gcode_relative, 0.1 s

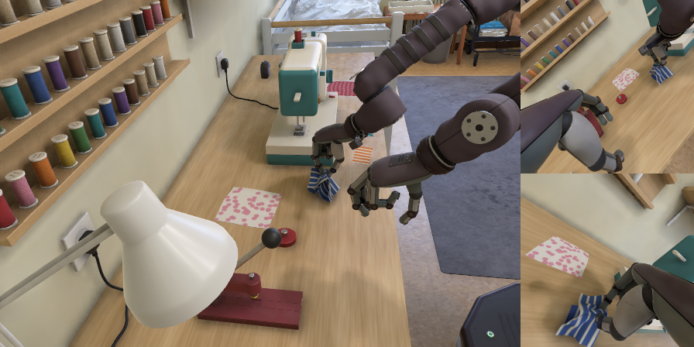R 733 -90 67, 16 -7 -98, 91 -39 18, 0, tips 15 27 139, 17 41 139, 7 38 65, -9 36 58, -23 36 52. L 599 210 171, 8 -2 -100, -96 26 -8, 53, tips 15 -10 139, 23 -77 141, 6 -78 140, -9 -32 70, -22 -31 62. Camera 677 841 674, 20 -81 -55, -98 -19 -8

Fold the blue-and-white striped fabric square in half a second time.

T1 G91 G1 X7.9 Y-3.3 Z6.9 A-1.8 B-3.6 C0.0 S0.0
T2 G91 G1 X0.0 Y0.0 Z0.0 A0.0 B0.0 C0.0 S40.2
T2 M100 (thumb) 0.0 -1.2 0.0
T2 M100 (index) 0.0 2.2 0.0
T2 M100 (middle) 0.0 3.2 0.0
